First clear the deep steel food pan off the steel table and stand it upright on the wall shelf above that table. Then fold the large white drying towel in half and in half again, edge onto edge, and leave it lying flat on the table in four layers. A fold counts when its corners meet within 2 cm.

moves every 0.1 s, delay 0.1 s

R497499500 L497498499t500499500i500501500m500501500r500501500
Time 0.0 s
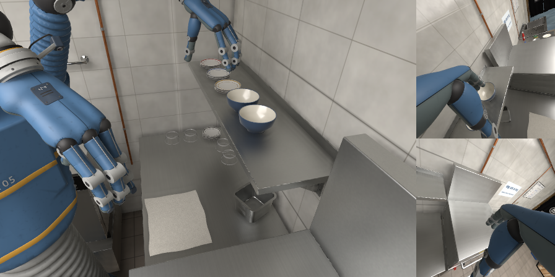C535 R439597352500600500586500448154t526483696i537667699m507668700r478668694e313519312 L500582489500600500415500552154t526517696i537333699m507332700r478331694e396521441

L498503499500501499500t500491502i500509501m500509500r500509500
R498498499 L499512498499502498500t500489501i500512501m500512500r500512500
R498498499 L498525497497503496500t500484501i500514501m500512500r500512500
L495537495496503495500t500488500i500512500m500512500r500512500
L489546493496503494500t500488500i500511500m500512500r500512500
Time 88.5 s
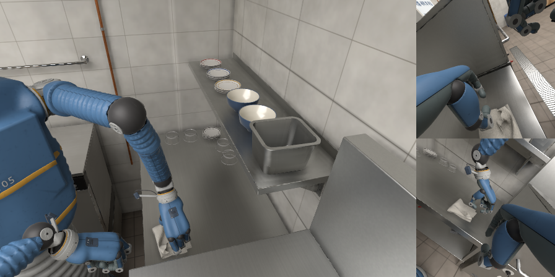C535 R408739380500600500595500532013t529548676i531603679m511570619r481565607e337646269 L461767419498600504448495585014t530453676i531397678m511430619r482436607e438598416

R491499499 L501505501500482499500
R491498498 L501506501499481498500
R490499499 L501506502499480498500
R490499499e494502496 L501506503500479498500
R490499499 L501506502500479498500
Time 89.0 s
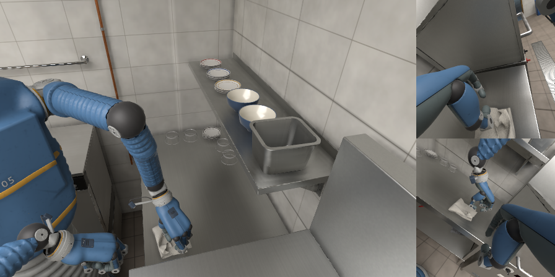C535 R405739379500600500595500532013t529548676i531603679m511570619r481565607e335647268 L463770420498600502424497565014t530453676i531396678m511430619r482436607e437601414

R490499498 L500506502500479498500
R491499498 L500506502500479498500
R490499499 L501506502500479498500
R490499499 L501506502500479498500e489509485
R490499499 L501506502500480498500e488509484
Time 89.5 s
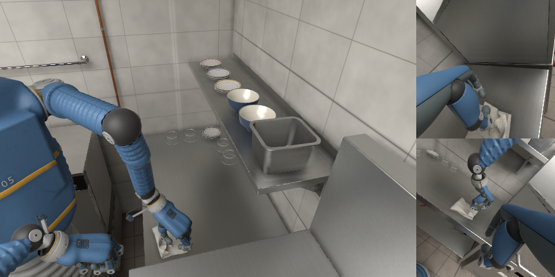C535 R401739379500600500595500532013t529548676i531603679m511570619r481565607e333647267 L464773421500600501406500535014t530453676i531396678m511430619r482436607e434604409

R490499499 L501506502500480499500e488509485
R490499499 L501506502500480499500e488508485
R490499499 L502506502501479498500e493506491
R491499499 L502506502501479498500e499504498
R491499499 L501506501500480498500e499504498
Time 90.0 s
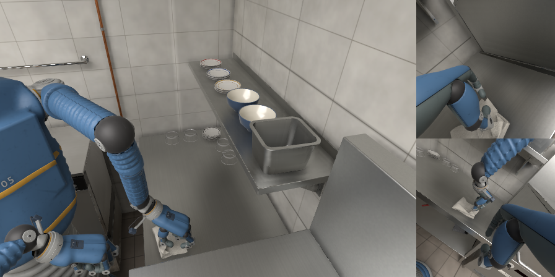C535 R397739378500600500595500532013t529548676i531603679m511570619r481565607e330648265 L466777422501600501400501501014t530453676i531396678m511430619r482436607e431607405

R491500499 L501506502500481499500e496506495
R492499499 L501505502500484499500e499507499
R493499500 L500503501500487499500e503504503
R495498500 L500502501500490499500e503504503
R496498500 L500501501500493499500
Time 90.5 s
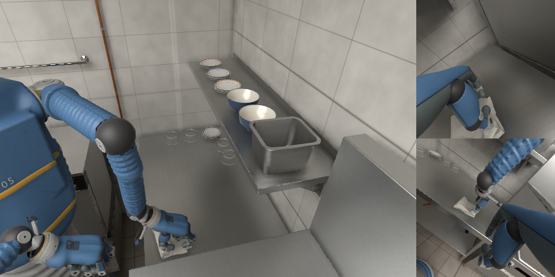C535 R394739377500600500595500532013t529548676i531603679m511570619r481565607e329648264 L466780423503600501403503475014t530453676i531396678m511430619r482436607e431608405

L500501501500496500500
hold
hold
hold
R499499501
hold
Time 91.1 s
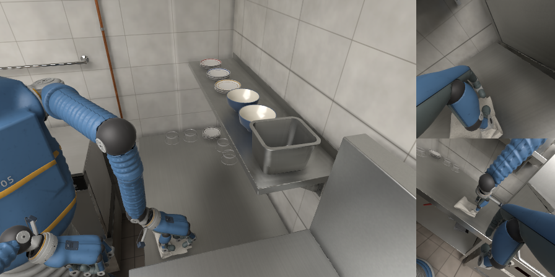C535 R394739377500600500595500532013t529548676i531603679m511570619r481565607e328648264 L467780423503600501404503472014t530453676i531396678m511430619r482436607e431609405

hold
R499499501 L499498501
L500498501
hold
R499499501
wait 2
L499502501500501500500
L499507502500503499500
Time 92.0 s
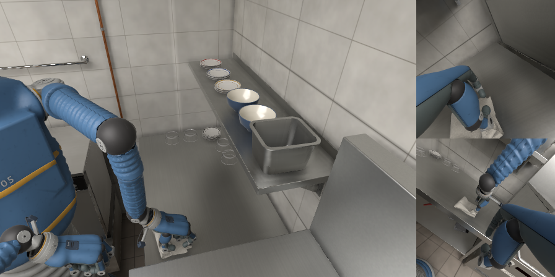C535 R394739378500600500595500532013t529548676i531603679m511570619r481565607e329648265 L467780423503600501404503472014t530453676i531396678m511430619r482436607e431609405

L500512502500504499500
L501515502500505499500
L501515501500505500500
L500513501500505500500
L499510501500504500500
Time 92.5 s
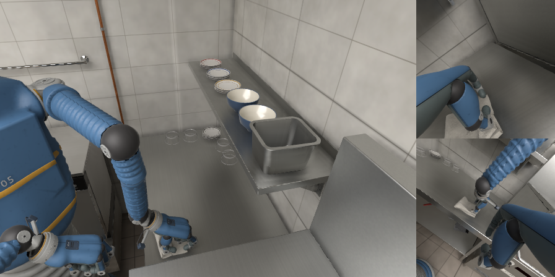C535 R394739378500600500595500532013t529548676i531603679m511570619r481565607e329648264 L468787424503600501402503479014t530453676i531396678m511430619r482436607e433616407

L499506501
L499502501
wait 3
L499501501
hold
hold
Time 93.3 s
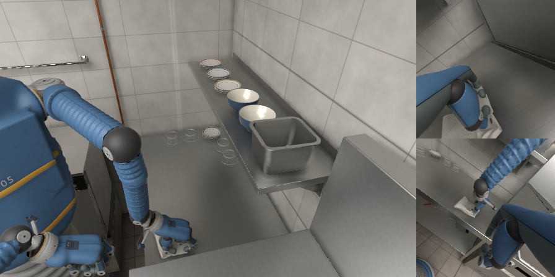C535 R394739378500600500595500532013t529548676i531603679m511570619r481565607e329648265 L468789424503600501402503481014t530453676i531397678m511430619r482436607e433618408

hold
hold
L499501501
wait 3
L499501501500501501500
L499502501499501503500
L499501501499501504500
L499501501
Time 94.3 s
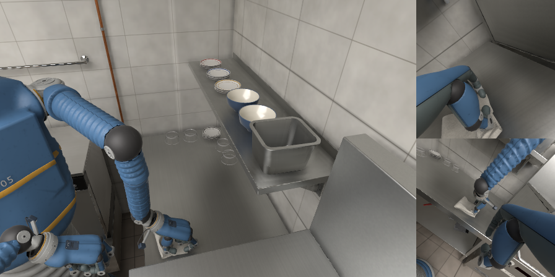C535 R394739377500600500595500532013t529548676i531603679m511570619r481565607e329648264 L468789424500600500402500482014t530453676i532397678m511430619r482436607e435617410

Li499499501
hold
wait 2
L497501501500501501500t500495500i500504501
L495502500
L494502500500502501500i501504500
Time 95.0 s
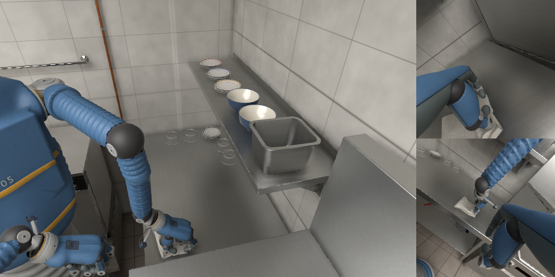C535 R394739378500600500595500532013t529548676i531603679m511570619r481565607e329648265 L468789424499600500401499483009t530450676i532400678m511430619r482436607e435616410

L493502499500503501500t500498500i501504500
L492501499500504501500t500498500i500504501
L492501499500504502500
L493502499500505502500t500498501i500504501
L493502499500506502500t500497501i500504501
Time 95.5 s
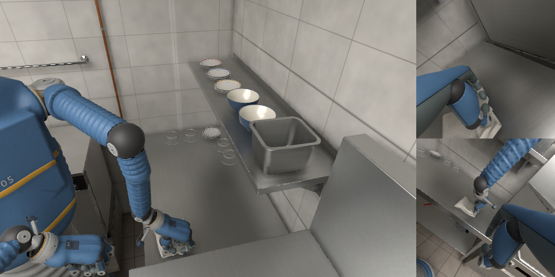C535 R394739378500600500595500532013t529548676i531603679m511570619r481565607e329648264 L466789423497600500401497489003t529447676i532406678m511430619r482436607e436616411

L493502500500507501500t500497500i500504501
L493501500500508501500t500496500i500504501
L493502500500507501500t500496500i500504501
L492501500500503502500t500496500i500504501
Lt500496500i500504501
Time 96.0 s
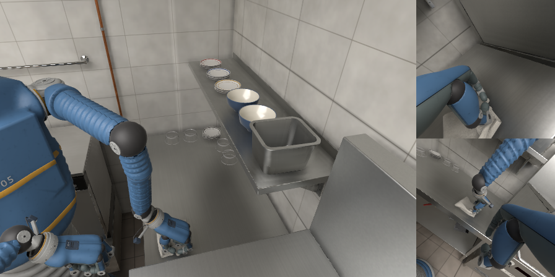C535 R394739378500600500595500532013t529548676i531603679m511570619r481565607e329648264 L464789422496600500400496500000t529441676i533413678m511430619r482436607e437616413

L495501501t500496500i500504500
L496502501500499501500t500496500i500504500
Lt500496500i500504500
L498501501t500496500
hold
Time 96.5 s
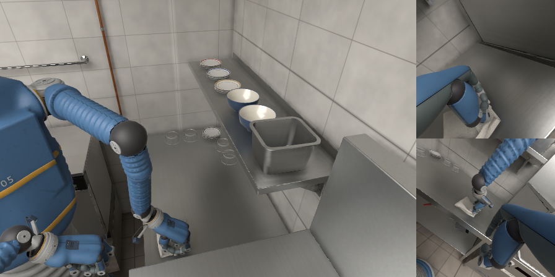C535 R394739378500600500595500532013t529548676i531603679m511570619r481565607e329648265 L463789422495600500400495499000t529438676i534418678m511430619r482436607e437616413

Lt501495500
hold
hold
Lt501494499
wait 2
Lt501494499
L499500501
L499498501
L499495501t502496498i501504498
L498491501t502489494i502510494m500500496r500499496
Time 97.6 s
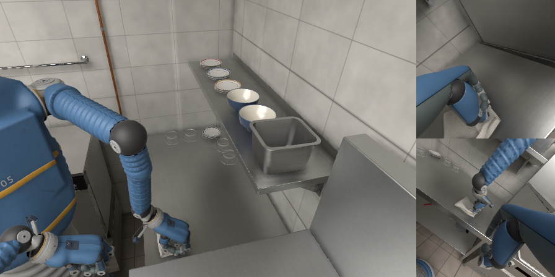C535 R394739378500600500595500532013t529548676i531603679m511570619r481565607e329648265 L463789423495600500400495499000t528436678i533416680m511430619r482436607e437615413

L498488500t503483491i503516490m500501495r500500495
L498487500t504481490i504518489m500501495r500500495
L498488500t504482491m500500495r500500495
L499490500m500500495r500500495
Lm500500495r500499495
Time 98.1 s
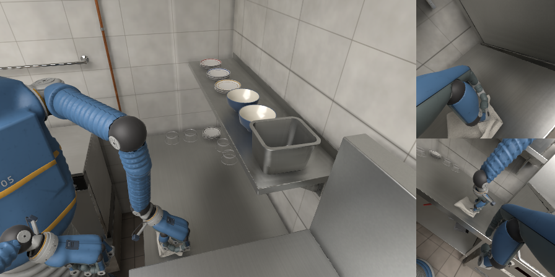C535 R394739378500600500595500532013t529548676i531603679m511570619r481565607e329648265 L462784423495600500400495499000t528435676i534417678m511431612r482435600e437610413

Lt502494498i501503498m500500495r500499496
Lm500499497r500498498
Lt502495497i501502498m500500495r500499496
Lt502496497m500500495r500499496
Lt501497498i500502498m500500495r500499496
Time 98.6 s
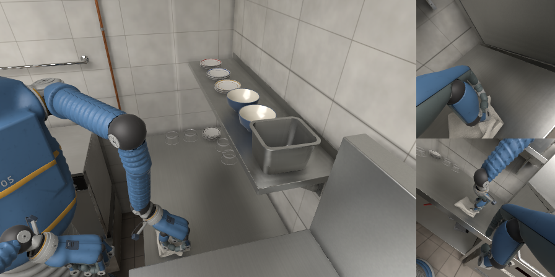C535 R394739378500600500595500532013t529548676i531603679m511570619r481565607e329648265 L462784423495600500400495499000t528435676i534415679m511430605r482433593e437610413

Lt501499499i500501499m500498497r500498497
L500498501500501499500t501500499i500499500m500499500r500499500
L501498502500504499500t501504499i500495500m500500507r500502506
L502497503500508499500t501510500i499490500m499501514r500503513
L504497505499512500500t501511501i499489500m499499513r500501511
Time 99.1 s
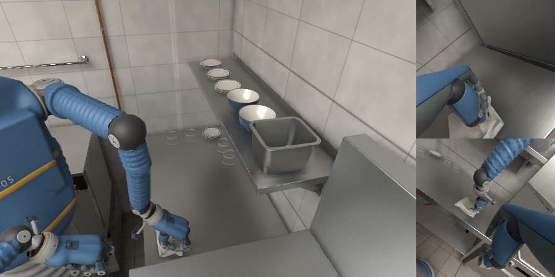C535 R394739378500600500595500532013t529548676i531603679m511570619r481565607e329648265 L463783423495600501400495502000t529438675i534412678m511430606r482434594e438610414

L507496506499516500500m499499510r500501509
L508496508499518499500t500503500i499497500m500500504r500501505
L509495508499520499500m500500503
L508495508499520499500m500501502
L509495508499520499500t500499500m500500502
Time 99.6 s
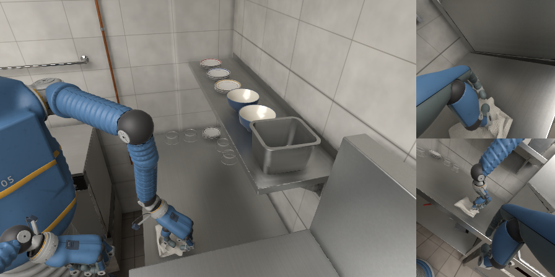C535 R394739378500600500595500532013t529548676i531603679m511570619r481565607e329648264 L466782426496600501405496529006t529448676i532402678m510430618r482436606e443610422

L508496507498520499500
L508496508499520499500t500499500
L508495508499520500500
L509495507499520499500
L509494508499520499500
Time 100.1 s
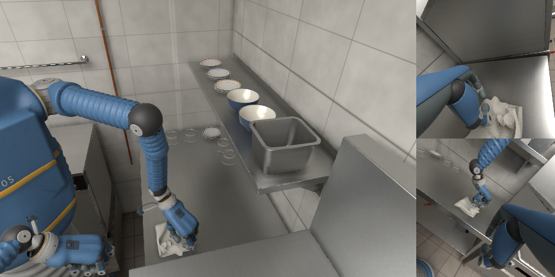C535 R394739378500600500595500532013t529548676i531603679m511570619r481565607e329648264 L471781429498600501420498559005t529447676i532402678m511430620r482436606e448609433

L508495508499520499500
L508495507499519499500e507501517
L507495506499517499500e505504513
L506496506499515500500e504504511
L505496505499512500500t500499500
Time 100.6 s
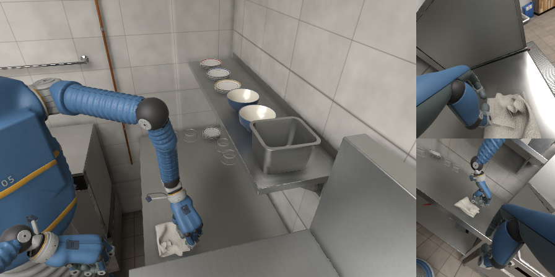C535 R394739378500600500595500532013t529548676i531603679m511570619r481565607e329649264 L475780432500600501442499582005t529447676i532402678m511430620r482436606e451609440

L504496504499509500500
L502497502499505500500
L500498501500502500500
hold
hold
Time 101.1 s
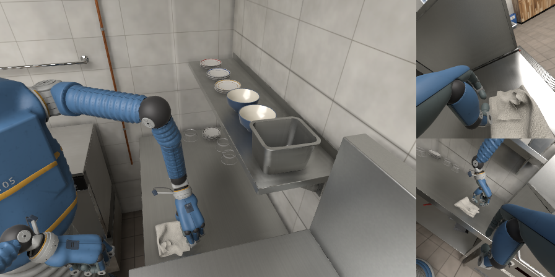C535 R394739378500600500595500532013t529548676i531603679m511570619r481565607e329649264 L477779434500600500452500588004t530446676i532402678m511430620r482436606e452609442

hold
hold
L498498499
L498498498
hold
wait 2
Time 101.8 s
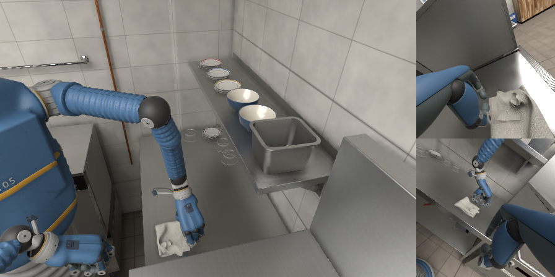C535 R394739378500600500595500532013t529548676i531603679m511570619r481565607e329649264 L477779433500600500452500588004t530446676i532402678m511430620r482436606e452609442

L494502499
L491506498500499499500
L486512496
L485515495500498499500
L487516496
L491515497
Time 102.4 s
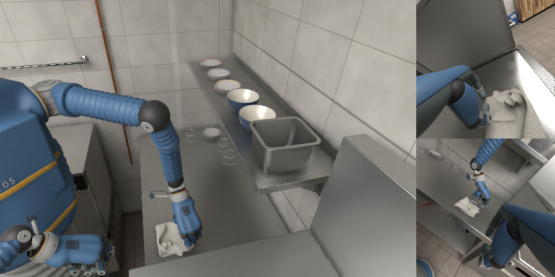C535 R394739378500600500595500532013t529548676i531603679m511570619r481565607e329649264 L472784432500600500450500587004t530446676i532402678m511430620r482436606e451615440

L495511499
L496508499
L498503500499500500500
Li500499500
L498499500t500498499i500501500m500500498r500500498
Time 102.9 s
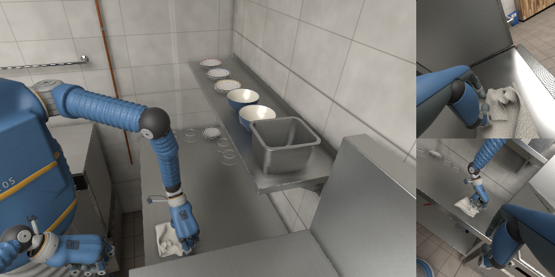C535 R394739378500600500595500532013t529548676i531603679m511570619r481565607e329649264 L471789432500600500450501587004t530446676i532403678m511430620r482436606e451619440

Lt501495498i501504498m500501495r500500495
Lt501493498i501506498
Lm500500495r500500495
Lt500498499m500500495r500500495
L499499500t499500500m500500495
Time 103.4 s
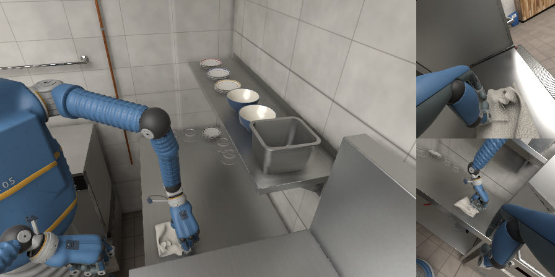C535 R394739378500600500595500532013t529548676i531603679m511570619r481565607e329649264 L471789431500600499450501587000t531439674i533408676m511430614r482435600e451619440

L499500500t499502501i499500501m500500495r500499496
L498501500i499499502m500500495r500499496
L498501500t500502501m500499497r500498498
Lt500501501m500499500r500499501
Lt500501501m500500504r500500504
